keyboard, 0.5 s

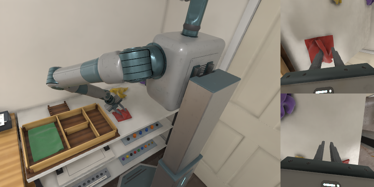R 152 733 1244, 3 97 -26, 28 -26 -92, 22. L -43 825 940, 50 81 32, 67 -59 44, 36. Base. Camera 855, 7 56 83, 99 -12 0

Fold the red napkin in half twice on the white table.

L> a5 r2 s3
